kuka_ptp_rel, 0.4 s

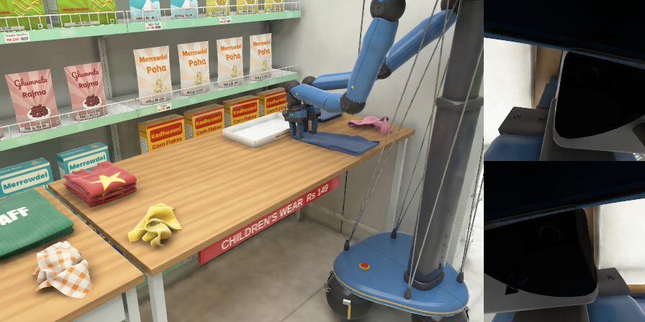R joints -39 38 43 6 -85 -61, 486 143 816, -12 4 -99, 98 17 -11, 41. L joints 5 10 86 3 -103 -85, 472 238 816, -11 -7 -99, -98 -16 12, 30. Torso joints 725. Base. Camera -835 1452 1454, 76 -52 -40, -57 -82 -1

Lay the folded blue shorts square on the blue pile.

R: PTP_REL {A1 0.14, A2 0.19, A3 -0.22, A4 0.74, A5 -1.06, A6 0.08}
R: GRIP(21.3)
L: PTP_REL {A1 0.00, A2 0.73, A3 -0.97, A4 0.18, A5 -1.48, A6 0.08}
L: GRIP(22.1)
